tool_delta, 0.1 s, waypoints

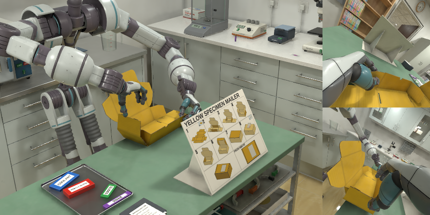R -147 827 1789, 8 97 25, 60 -25 76, 81, tips 21 7 153, 30 109 155, 6 109 154. L 80 982 1968, -56 39 -74, -81 -3 59, 0, tips 22 -55 151, 29 -76 154, 5 -69 154. Base. Camera 1905, -1 42 91, 100 2 0

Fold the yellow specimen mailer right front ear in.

R487539504509504498493t500507500i500497500m500498500 L498494498502500499501t501484493i500510497m501508496 B500500500
